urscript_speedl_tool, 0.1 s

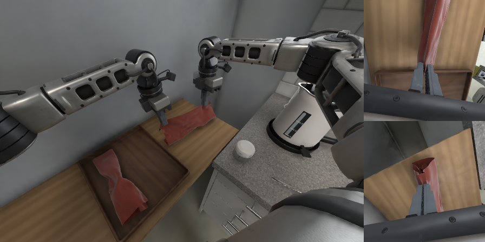R 98 349 461, 3 99 -10, 57 -10 -82, 2. L -67 343 343, 17 98 0, 57 -10 -82, 6. Base. Head -22 45. Camera 444, 0 71 71, 100 0 0

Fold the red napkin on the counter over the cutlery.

speedl(in_tool([-0.005, -0.034, 0.014, 0.15, -0.04, 0.03]), a=5) # right
rq_move(255) # right
speedl(in_tool([-0.008, -0.034, 0.014, 0.15, -0.03, 0.02]), a=5) # left
rq_move(241) # left
set_base([0.000, 0.000, 0.00])
set_head([0.00, 0.00])
